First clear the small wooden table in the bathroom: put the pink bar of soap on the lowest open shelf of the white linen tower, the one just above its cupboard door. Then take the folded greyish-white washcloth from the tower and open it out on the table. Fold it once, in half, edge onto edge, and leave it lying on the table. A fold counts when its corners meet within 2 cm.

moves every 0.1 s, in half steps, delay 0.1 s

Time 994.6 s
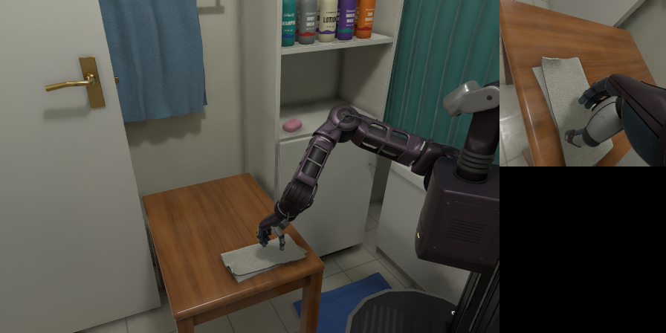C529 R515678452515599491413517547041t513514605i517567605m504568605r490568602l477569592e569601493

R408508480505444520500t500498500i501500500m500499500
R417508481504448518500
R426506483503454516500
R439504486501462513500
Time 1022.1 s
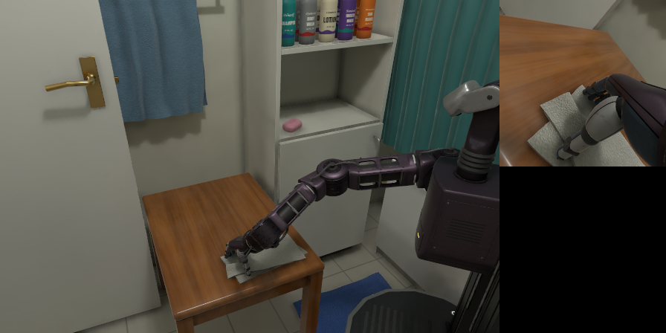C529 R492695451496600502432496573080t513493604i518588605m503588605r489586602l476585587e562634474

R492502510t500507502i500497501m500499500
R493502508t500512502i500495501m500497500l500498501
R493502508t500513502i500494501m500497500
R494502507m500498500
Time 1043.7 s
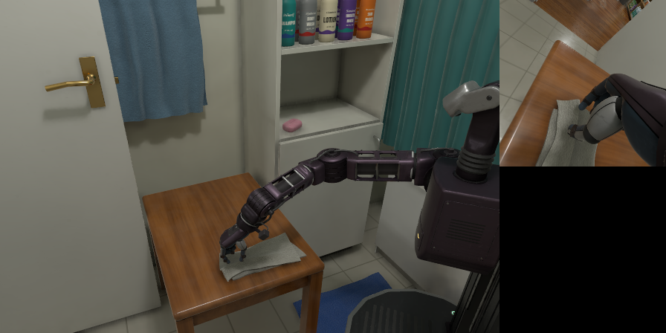C529 R494685446507600501400507494014t512520604i513559605m505536562r491533556l482533549e565631491

R582494522500538515500
R585494523498540516500e522484554
R582496522500540515500e518472540
R574500519502536514500e511468524
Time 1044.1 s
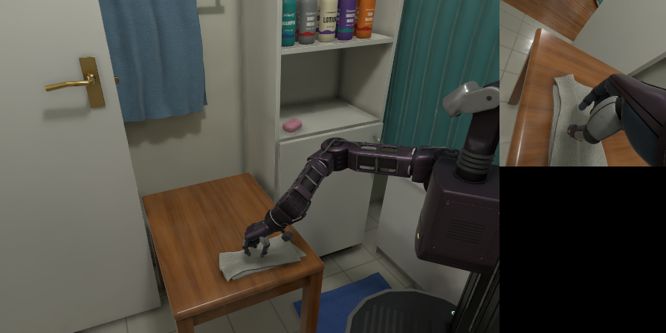C529 R507684449496600500402497517014t512520604i513559605m505536562r491533556l482533549e569630501

R564504515501532513500e501466508
R559510515502530510500
R554510513501530508500e489428470
R554512513503530507500e483406448
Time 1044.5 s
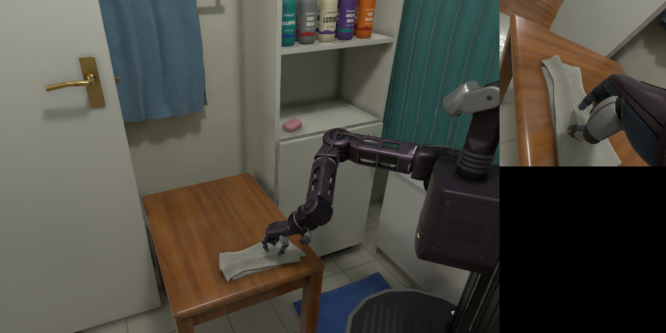C529 R520685453488599502408488538014t512520604i513559605m505536562r491533556l482533549e570624504

R553514516504530509500e482410431
R553516516504530509500e484426426
R550516515503530507500e486442421
R546514514505526506500e490454423
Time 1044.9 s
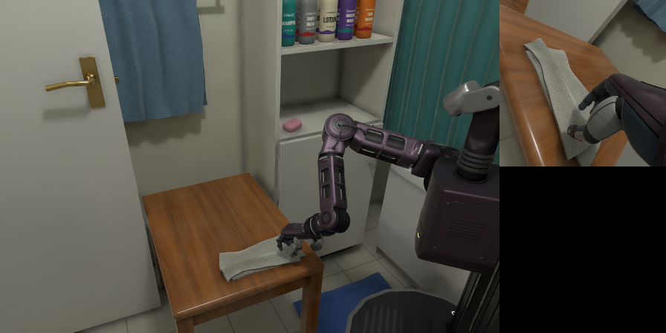C529 R530688456482598506419482555014t512520604i513559605m505536562r491533556l482533549e567607493

R539510513505522506500e493468431
R525506506503514503500e496482456
R510502502e499492483
R502500499500502500500
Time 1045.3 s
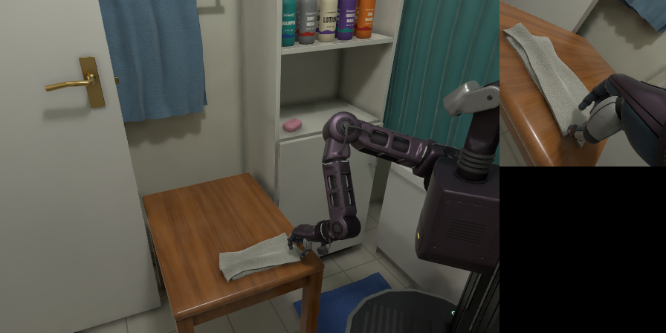C529 R537690458480597511427478565014t512520604i513559605m505536562r491533556l482533549e565601480

hold
hold
hold
R499506498
R500518496
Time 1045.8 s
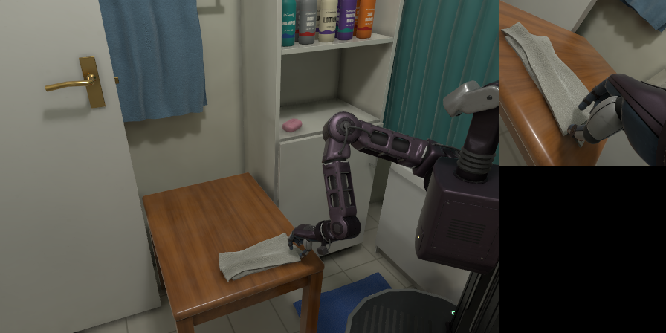C529 R537690458480597511427478565014t512520604i513559605m505536562r491533556l482533549e565601480

R500528496502500499500
R499532494
R500528496
hold
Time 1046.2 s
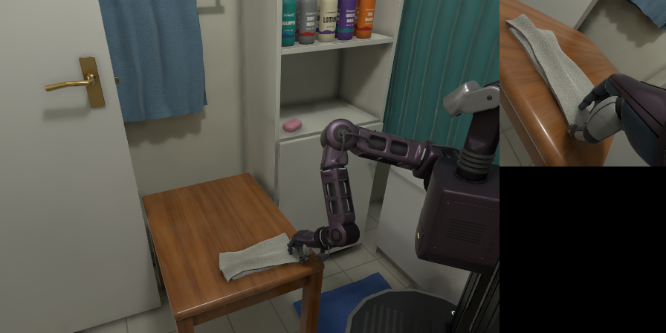C529 R536695457480597511427478565014t512520604i513559605m505536562r491533556l482533549e564605478

hold
R500504500t500497501
hold
Ri500499500
Rt501496501
hold
R502504499i500499500
Rt501495501
hold
Rt500502501i500494500l500499501
R498502501t500503500
